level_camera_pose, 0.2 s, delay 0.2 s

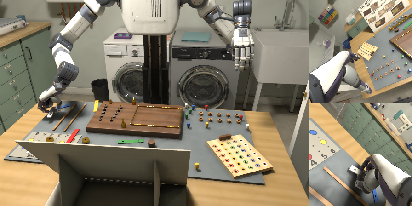R -479 603 1021, 0 100 0, -100 0 -5, 6, tips 18 32 106, 18 61 108, 6 44 65, -10 42 57, -22 41 52. L 327 378 1019, 0 100 0, 12 0 99, 96, tips 15 12 123, 21 -106 124, 4 -106 125, -13 -107 122, -28 -104 102. Base. Camera 1490, -1 48 88, 100 2 0
R380651505500600500400500495006t500500500i500500500m500500500r500500500l500500500 L582595505500600500512500599096t500500500i500500500m500500500r500500500l500500500 B500500500

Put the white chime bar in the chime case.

R384643504500600500401500487002t500502498i501496498l501500500
